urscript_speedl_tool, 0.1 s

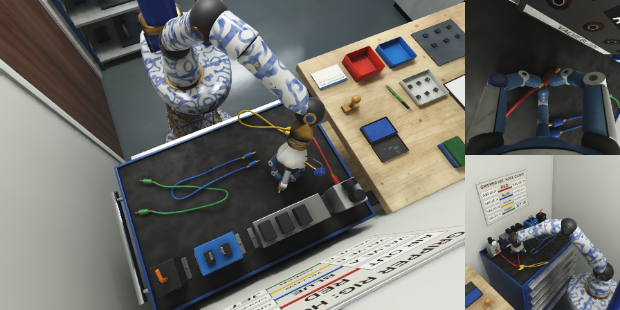R 146 781 203, -17 85 -49, -96 -26 -13, 13, tips 0 -11 132, 16 9 130, -11 7 132. Base. Camera 786, -1 94 35, 100 1 0

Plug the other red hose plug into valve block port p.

speedl(in_tool([0.014, 0.008, -0.025, 0.00, 0.00, 0.00]), a=5)
rq_move(255)
set_thumb([0.000, 0.000, 0.000])
set_index([0.000, 0.000, 0.000])
set_middle([0.000, 0.000, 0.000])
set_base([0.000, 0.000, 0.00])
